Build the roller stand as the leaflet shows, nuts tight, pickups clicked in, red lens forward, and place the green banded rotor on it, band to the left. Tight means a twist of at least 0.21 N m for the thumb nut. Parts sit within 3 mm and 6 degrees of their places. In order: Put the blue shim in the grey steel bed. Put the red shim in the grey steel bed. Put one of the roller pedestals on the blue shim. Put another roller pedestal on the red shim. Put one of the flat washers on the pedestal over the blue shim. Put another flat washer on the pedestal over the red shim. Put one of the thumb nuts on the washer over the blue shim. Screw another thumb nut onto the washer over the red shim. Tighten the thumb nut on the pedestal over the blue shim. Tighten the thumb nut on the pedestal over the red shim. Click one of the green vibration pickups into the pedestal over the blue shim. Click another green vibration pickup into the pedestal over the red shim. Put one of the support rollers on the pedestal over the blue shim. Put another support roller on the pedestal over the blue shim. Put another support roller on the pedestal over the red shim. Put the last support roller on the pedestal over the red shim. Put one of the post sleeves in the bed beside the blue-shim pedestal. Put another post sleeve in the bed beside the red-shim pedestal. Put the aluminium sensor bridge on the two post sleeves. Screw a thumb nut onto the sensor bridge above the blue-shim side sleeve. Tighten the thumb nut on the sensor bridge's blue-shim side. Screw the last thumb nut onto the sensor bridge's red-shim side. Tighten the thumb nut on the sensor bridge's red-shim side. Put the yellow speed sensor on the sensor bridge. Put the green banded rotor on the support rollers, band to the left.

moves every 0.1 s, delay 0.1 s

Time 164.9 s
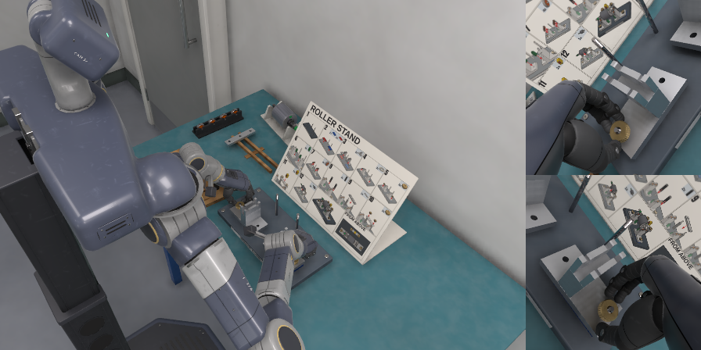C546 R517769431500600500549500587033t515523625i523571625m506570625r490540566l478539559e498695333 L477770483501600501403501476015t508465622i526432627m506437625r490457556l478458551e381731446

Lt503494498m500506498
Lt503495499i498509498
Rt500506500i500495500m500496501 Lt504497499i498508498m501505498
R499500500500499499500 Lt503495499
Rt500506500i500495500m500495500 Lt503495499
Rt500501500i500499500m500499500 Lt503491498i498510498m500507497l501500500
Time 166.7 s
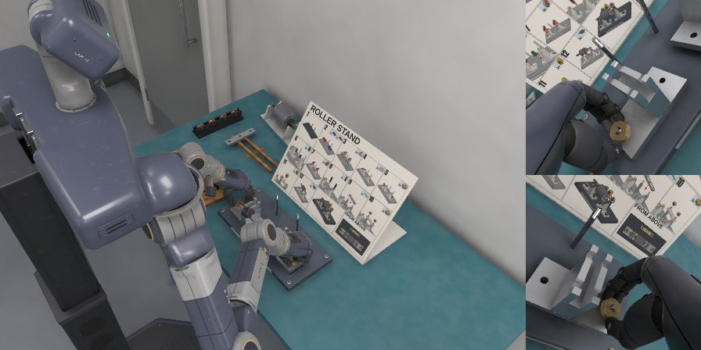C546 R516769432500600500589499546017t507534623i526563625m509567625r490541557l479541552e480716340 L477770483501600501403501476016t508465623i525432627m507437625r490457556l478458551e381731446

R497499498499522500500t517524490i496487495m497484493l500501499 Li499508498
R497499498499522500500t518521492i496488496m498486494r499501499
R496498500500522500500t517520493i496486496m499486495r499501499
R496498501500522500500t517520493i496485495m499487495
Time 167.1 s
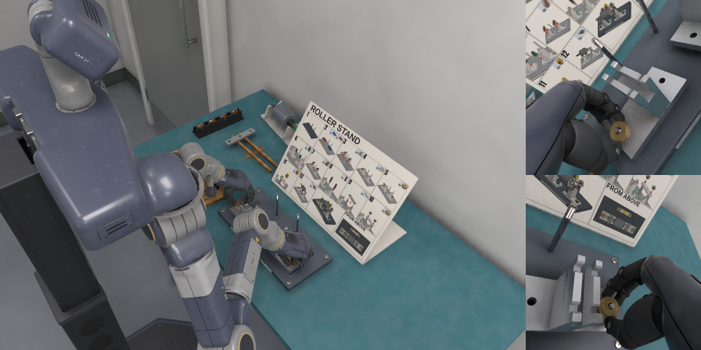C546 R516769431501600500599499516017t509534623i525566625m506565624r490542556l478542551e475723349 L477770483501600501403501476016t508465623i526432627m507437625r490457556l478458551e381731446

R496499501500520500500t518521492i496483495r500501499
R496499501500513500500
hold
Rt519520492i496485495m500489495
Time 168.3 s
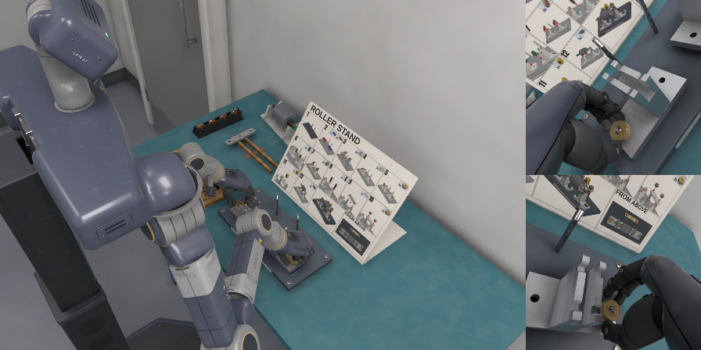C546 R517769432501600499588500547027t509527623i525570625m505568625r490543556l478542551e483714341 L477770483501600501403501476015t508465622i526432627m506437625r490457556l478458551e381731447

R498499498501453501500t505494501i499501500m501502501r500498506l500499504 Lt504485495i497514497m500511495
R498498499501457501500t505496501r500499504l501498506 Lt505483494i497515497m500512495
R500497500501475500500t503499501r500500503 Li497514496
R500498500501492500500r500500502l500500502 Lt504486496i498513497m500510496
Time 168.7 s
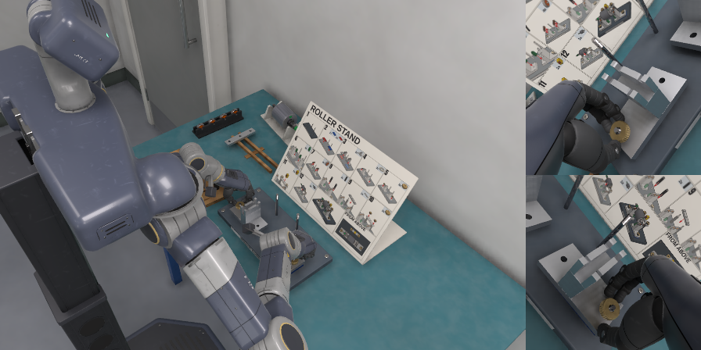C546 R517769432501600499549501587034t514522624i524571625m506571626r490540562l479540557e502692334 L477770483501600501403501476014t507464622i525433627m506438624r490457556l478458551e381731446

R498499499501498500500r500500502l500500502 Lt504489497i498511497m500508497
Rr500500502 Lt504491497i498509497m500507497
Rt501500500r500500502l501499502 Lt504494499i498508498m500506498
Rt501506500i499495500m500494500r500500503 Lt505498500i498508498m500504498
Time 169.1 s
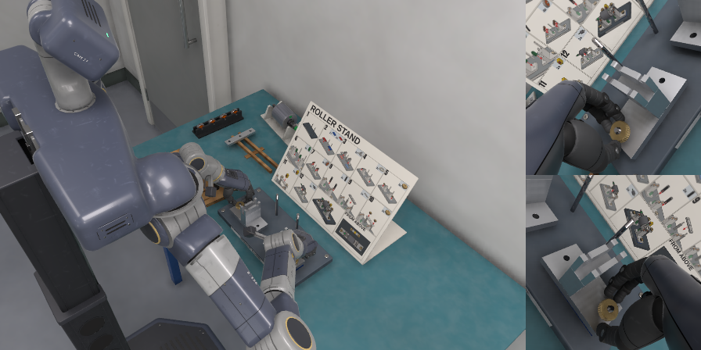C546 R517769431500600500548500588033t515523625i524571625m506570626r490540565l479539559e502691334 L477770483501600501403501476015t508465622i526432627m506437625r490457556l478458551e381731446

R499499500500501500500r500500502 Lt505496499m500505498
Rt500506500i500495500m500494500 Lt504494499m500506498
Rt500501500i500495500m500496500 Lt504493498i498509498m500507497
R498500499t501510497i500496499m500495498r500500499l500500499 Lt504490497i498511498m500508497
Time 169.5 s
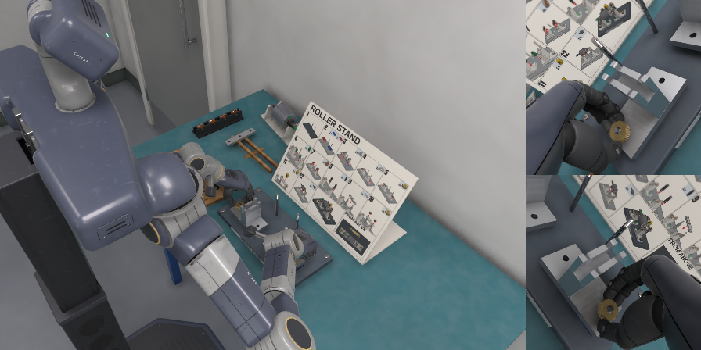C546 R517769432500600500548500588023t515527625i524565626m506564626r490540566l479539560e502691334 L477770483501600501403501476016t508465623i525432627m506437625r490457556l478458551e381731447

R497500497t502525491i498490496m499489494r500500497l500500498
R496500495500502500500t504536484i498484494m499483491l501500497
R495499496500510500500t505533486r500500497 Lt504492498i498510497m500507497
R496499497500517500500t506537481i497478491m499478489r500500497l501500497 Lt503494499i498509498m500506498
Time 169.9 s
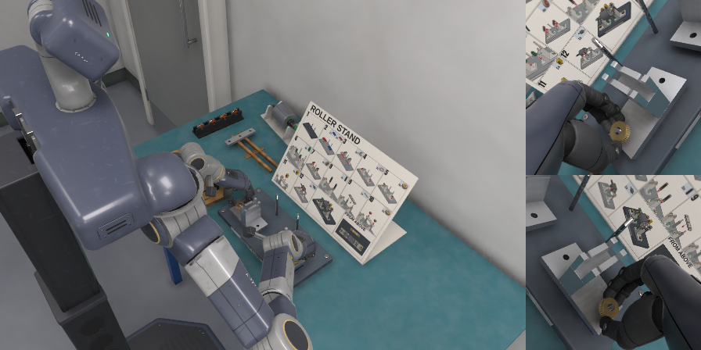C546 R517769431501600500557500582018t513532623i525566625m506565625r490540562l479539557e498694333 L477770483501600501403501476015t508465623i526433627m506438625r490457556l478458551e381731446

R495499498500520500500t507537481r500500497 Lt504495499i498508498m500505498
R495498499500521500500t508534483r500500497l500500498
R495498499500522501500t509531485i495480492m499480490r500501497l500500498e478529511 Lt504496499i498507498
R496499499500522501500t511528488i495483494m499482492l500500498e481526514 Lm501504498
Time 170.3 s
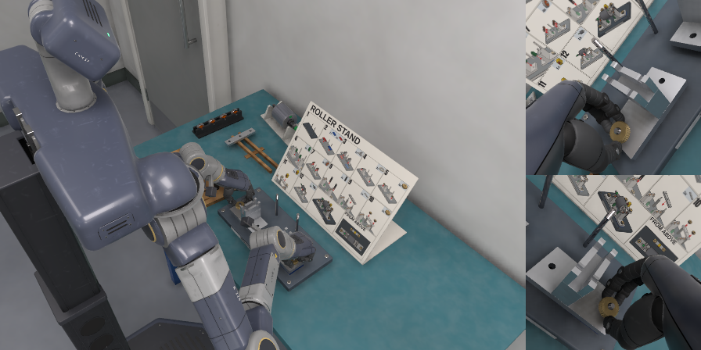C546 R516769431500600501577499564016t509534622i526565625m507565625r490540559l479539554e486708335 L477770483501600501403501476016t508466623i525433627m506437625r490457556l478458551e381732446

R496498499499521500500t513525490i495485495m498484493r500501498l500501498e480526517
R496498499499521500500t514523491i496486495m498484493r500501498e480525520 Lt504492498i498509498m500506498
R497499498499522500500t513521492i497487496l500501499e488521521 Lt504488496i498512497m500509497
R498499498499523500500t512520493m499481492r499501499l500501499e497515521 Lt504486495i498513497m500510496
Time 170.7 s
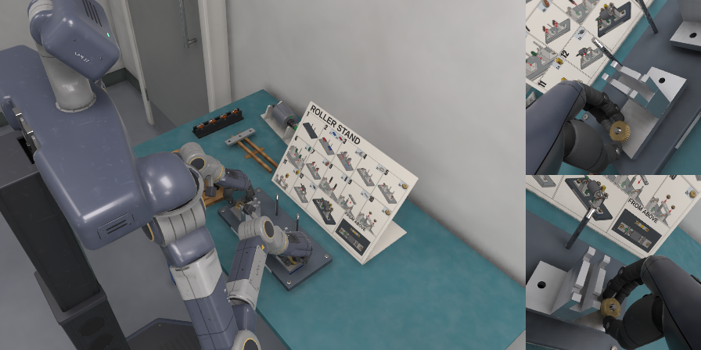C546 R515769432500600500594500535018t510533623i525564625m507568626r490541557l479540552e479718342 L477770483501600501403501477015t508465622i525432627m506437625r490457556l478458551e381732446

R498499498499523500500t513522491i496485495m498478490r499501499
R498499497499522500500t514524490l500501499 Lt504488496
R498500495499523500500t507525490i497486495m499475489r500501499 Li497512497
R498500494499521500500t498526488i498486495m500477491 Li497511497
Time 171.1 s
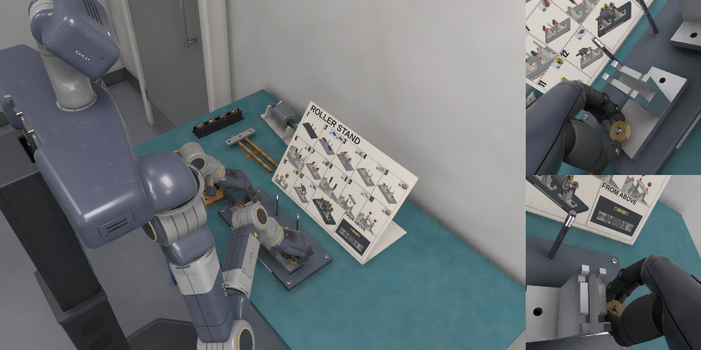C546 R516769434500600501600500508005t525543620i523559624m505568626r490542556l478541551e474725352 L477770483501600501403501476015t508465622i526433627m507438624r490457556l478458551e381731446

R497499492499513500500t495522489m500477490
Rt494514493i498490496m500478491 Lt504489497m499508497
R496500491498503501500t493506497i498492497m500480492
Rt492500500i498495498m501483494
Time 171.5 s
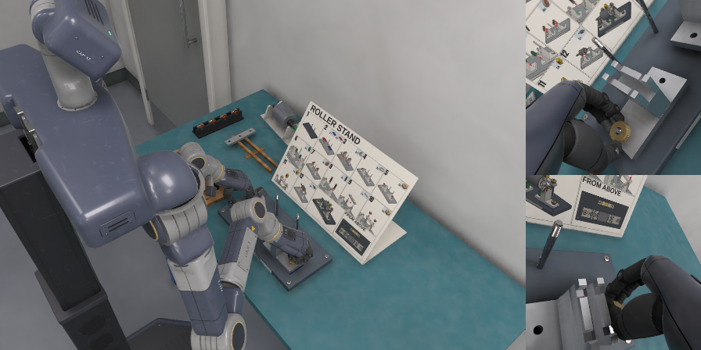C546 R516769434500600501600500498000t525550618i524558624m506568626r490543556l478542551e472727356 L477770483501600501403501477015t508465622i525433627m506438624r490457556l478458551e381731446

Rt491495503i499498500m500486496
Rt492492504i499499500m499487496 Lt503491498i499507499m500505498
Rt491487505i500502500m499492497r500499502l500499501 Lt501498499i500502499m500502499
Rt490478506i500508501m500499498r500499504l501498505 Lt500501500i500499500m500499500
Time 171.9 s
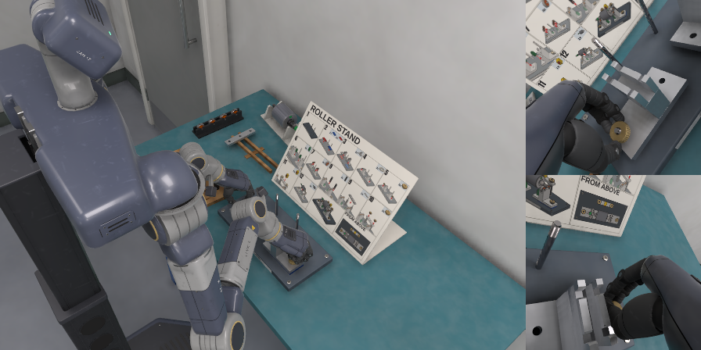C546 R516769434500600501600500497000t526549618i524561625m507568627r490542556l478541551e472727356 L477770483501600501403501477016t508465622i525432627m506437625r490457556l478458551e381731446

Rt489473506i500511500m500504498r500498508l501497506 Lt500503500i499498500m500498500
Rt488470506i500510500m499504498l501499506 Lt500504500i499497500m500497500
Rt488477502i500506500r500500504 Lt501505500i499496499m500497499
Rt497493500r500500502l500500502 Lt504509501i499496498m501493499r500501502l500501501
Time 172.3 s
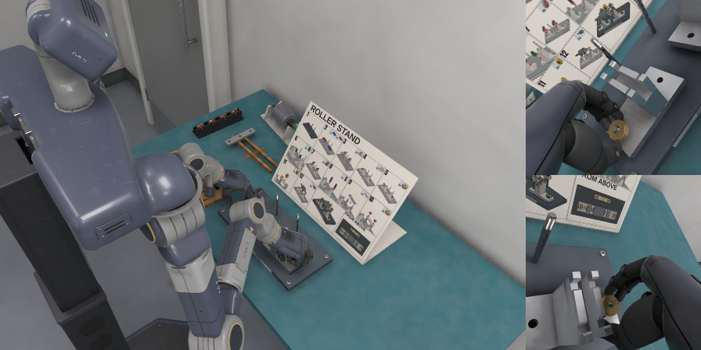C546 R515769431500600500600500496041t514518624i524574625m506573625r490541564l479539558e472727355 L477770482500600501403501477027t508470622i524427626m505431625r490457556l478458551e381731446

Rt500501500r500500502 Lt505508502i499498499m501494500r500502506l501502505
Ri500499500l500500501 Lt505506502i500500499m502495501r500501505l500502504
Li500502500m501498501l501502506
Ri500499500 Lt502501500m500501500r500502503
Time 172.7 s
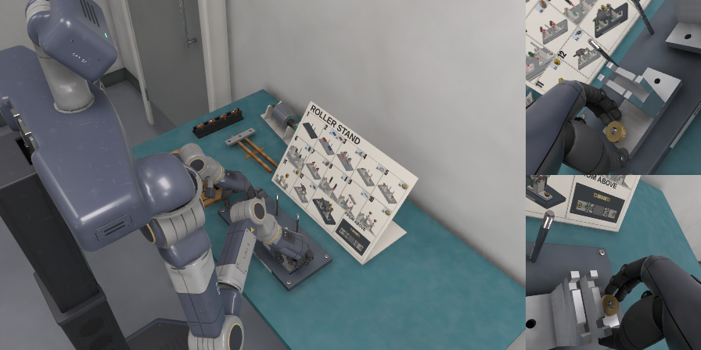C546 R515769431499600499600500496037t514521624i524573625m506573625r490541566l478539559e471727356 L477770482500600500403500477037t514478624i524427625m507425625r490459561l478461557e381731446

Lm500502500r500502504l501500504
R499498500 L499498500t501501500l500500502
R499490500 L499491500m500501500r500500502
R500480498500499500500 L497483502r500499501
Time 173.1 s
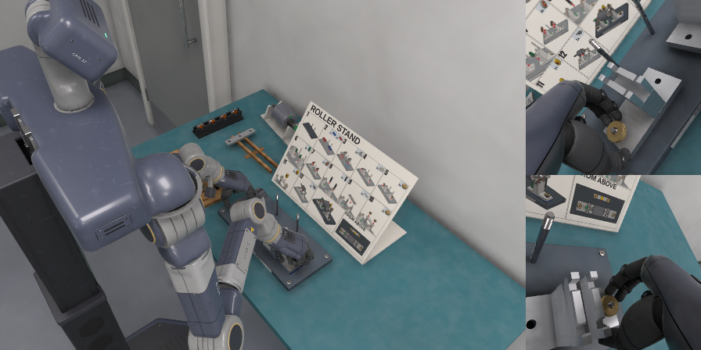C546 R515766431499600499600501496037t514521624i524573625m506573625r490541566l478539559e471728356 L477767482500600500403500477036t515479624i524427625m507427625r490461565l478461560e381731447

R506471490500497500500 L491477510r500499501
R512466480500494500500 L485475521500501500500
R517463472500492499500 L478477531500502500500
R520463467500491500500 L474482537500502500500
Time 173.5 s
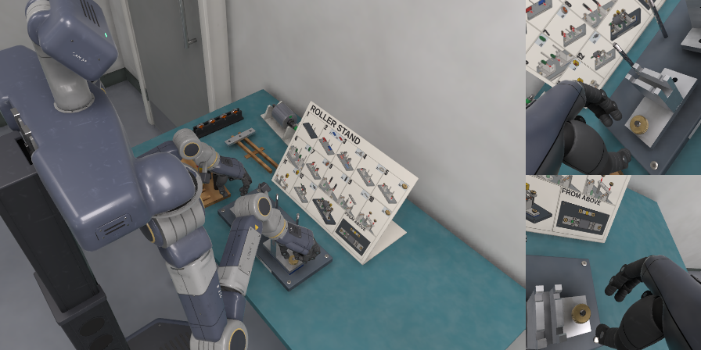C546 R520753424500600500600500504037t515521624i524573625m506573625r490541566l478539559e474723349 L471759490501600500402501478036t515479624i524427625m507427625r490460566l478461560e383732449

R521464466500490500500 L472488540500502500500
R520464466500490500500 L470493542500502501500
R520463466500490500500 L470496543500502501500
R521463466500490500500 L470499543499502500500
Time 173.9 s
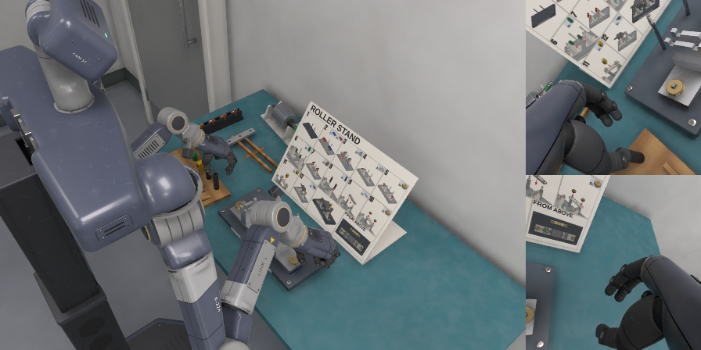C546 R530738409500600499598500519037t515521624i524573625m506573625r490541566l478539560e475714336 L459755508500600501402500481036t515479624i524427625m507427625r490460566l478461560e386733454

R521464466500490500500 L470500543500502500500
R521464466500490500500 L470501542500502500500
R521464465500490500500e500472476 L470503542500502500500
R521464466501490500500e500471478 L471506541500502500500
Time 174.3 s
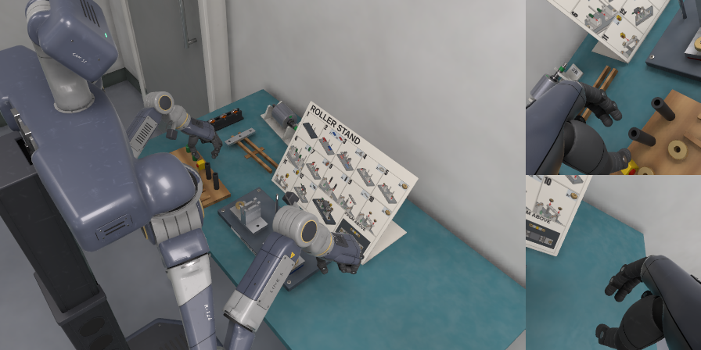C546 R539722394500600499594500534037t515521624i524573625m506573625r490541566l478539559e475703325 L447756527501600500401501484036t515479624i524427625m507427625r490460566l478461560e388734464

R520464466501490500500e501477484 L472508539500502500500
R520463466500490500500e507490496 L476510534
R521463466500490500500e514500506 L484513522500501501500
R521465467500490500500e518500508 L493514510
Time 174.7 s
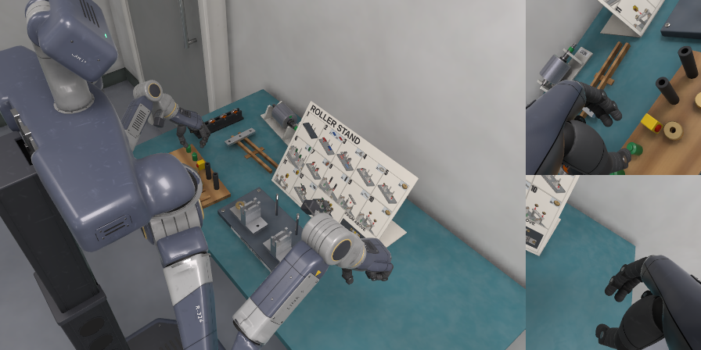C546 R549706379500600500588500548037t515521624i524573625m506573625r490541566l478539560e478697322 L437760541500600500401500487036t515479624i524427625m507427625r490460566l478461560e388734474

R520467467500490500500e518489501 L498509502
R518469469500491500500e515479494
R513475476500493500500
R507482485500495500500
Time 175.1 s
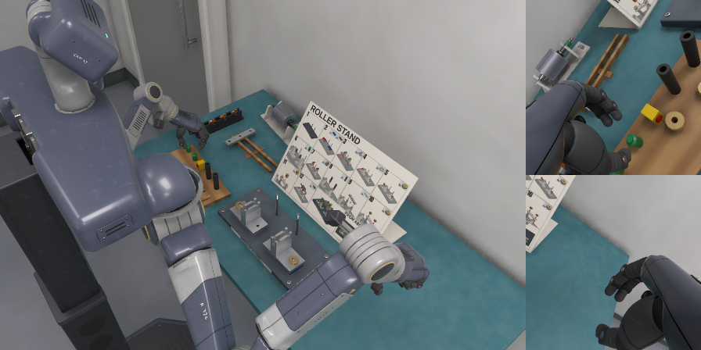C546 R557692365500600500580500560037t515521624i524573625m506573625r490541566l478539560e485690321 L437762542500600500401500487036t515479624i524427625m507427625r490460566l478461560e388734473

R502491493
hold
hold
R499500500
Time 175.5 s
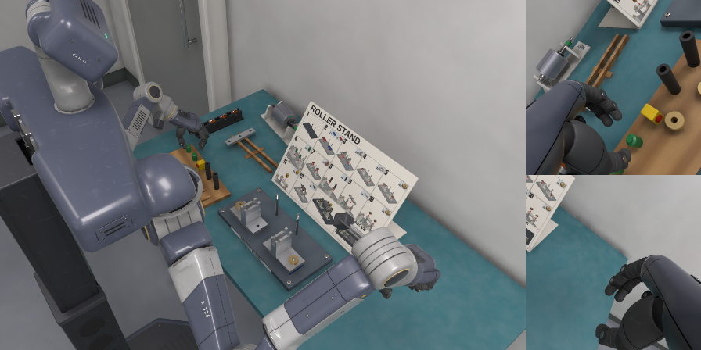C546 R558691364500600500579500561037t515521624i524573625m506573625r490541566l478539560e486689321 L437762542500600500401500487036t515479624i524427625m507427625r490460566l478461560e388734473

Lt500499500i500501500m500501500
L498504500t501496499i500502499m500502499
L498510500500500499500t501485497i499507499m499507498r500500498l501499498
L498516500t501494499i500503500m500503499r500500499l501500500
L499520500t501487497i499507499m500507498r500500498l500500498
